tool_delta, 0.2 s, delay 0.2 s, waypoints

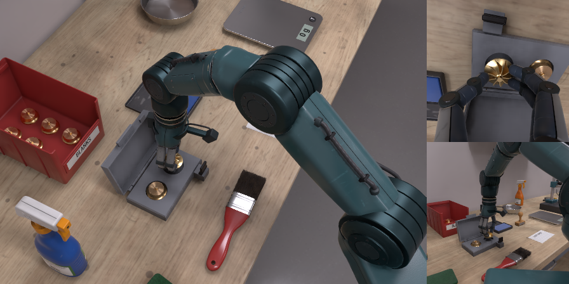R -57 838 528, -1 100 -3, -26 -3 -97, 23, tips 0 -18 122, 10 20 123, -10 19 123. Camera 891, 2 83 56, 100 -3 0

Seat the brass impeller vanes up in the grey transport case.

R500500508500500500485t500506498i500495499m500495499
